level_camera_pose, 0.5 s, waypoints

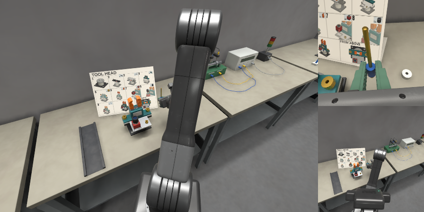R 13 573 681, -44 50 75, 86 -1 51, 14. Base. Camera 736, 0 68 73, 100 0 0
R503643420456550575586499551014 B500500500

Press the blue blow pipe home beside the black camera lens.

R486644394445550567577500563000
